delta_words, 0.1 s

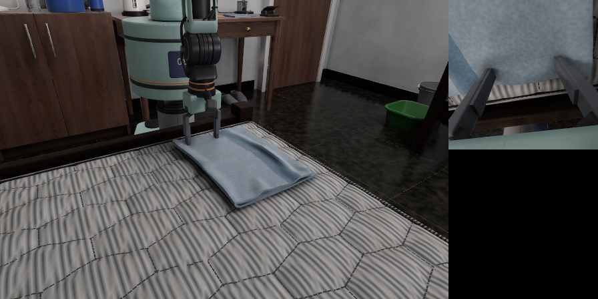R -53 344 664, -1 100 -1, -85 -1 -52, 75. Camera 914, 1 50 87, 100 -2 0

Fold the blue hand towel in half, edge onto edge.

R left 3 down 1 near 1 tipaway 0 open 2
